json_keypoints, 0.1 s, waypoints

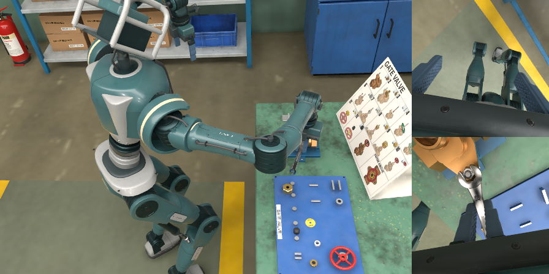R 451 -360 101, -7 0 -100, 56 -83 -4, 14. L 314 161 287, 0 0 -100, 0 -100 0, 110. Base. Camera -250 -1054 1196, 31 62 -72, 84 -53 -9
{"right": {"points": [459.4, -359.8, 220.3, 441.8, -346.0, 101.2, 460.7, -373.7, 100.0]}, "left": {"points": [313.5, 160.7, 406.6, 313.8, 95.8, 286.5, 313.5, 225.8, 286.6]}, "base": [0.0, 0.0, 0.000]}

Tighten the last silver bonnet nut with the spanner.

{"right": {"points": [456.9, -358.0, 218.6, 444.0, -350.7, 99.1, 455.2, -367.2, 98.5]}, "left": {"points": [313.3, 160.4, 407.3, 313.6, 95.5, 287.2, 313.3, 225.5, 287.3]}, "base": [-0.2, -0.1, 0.000]}
